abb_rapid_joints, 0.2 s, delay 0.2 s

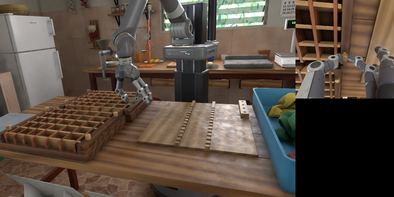R joints -2 41 -6 104 -1 42 -128, 593 -21 102, -2 3 -100, -28 96 3, 11, tips 0 -18 175, 30 95 176, 0 17 177, -30 100 174. Torso joints 830. Base. Camera 1355 626 418, -78 -55 -30, -56 82 -6
MoveAbsJ [-2.0,41.4,-6.3,104.4,-1.0,41.9,-127.8], vmax, fine, tool0;
g_MoveTo 11.5;
Set_thumb [0.0,-17.6,174.6];
Set_index [30.3,94.7,176.2];
Set_middle [0.0,17.2,177.0];
Set_ring [-30.3,100.3,174.5];
Set_torso [830.3];
Set_base [0.0,0.0,0.0];

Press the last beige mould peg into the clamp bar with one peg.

MoveAbsJ [-1.5,43.6,-5.8,103.7,-0.5,40.4,-127.6], vmax, fine, tool0;
g_MoveTo 0.6;
Set_thumb [0.0,2.4,165.2];
Set_index [30.3,94.4,176.3];
Set_middle [0.0,-15.5,160.3];
Set_ring [-30.3,100.1,174.6];
Set_base [0.0,0.1,0.0];
